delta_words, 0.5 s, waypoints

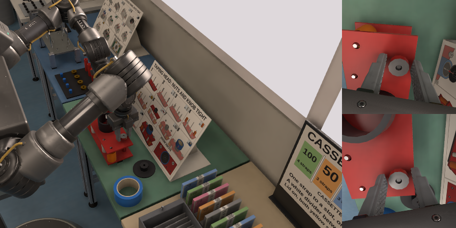R -128 960 940, -2 100 0, 80 1 61, 36. L -223 961 1105, 0 100 0, 93 0 36, 36. Camera 1064, 4 66 75, 100 -6 0

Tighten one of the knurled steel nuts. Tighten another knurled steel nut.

R right 0 tipaway 1 ccw 72 L right 1 ccw 72
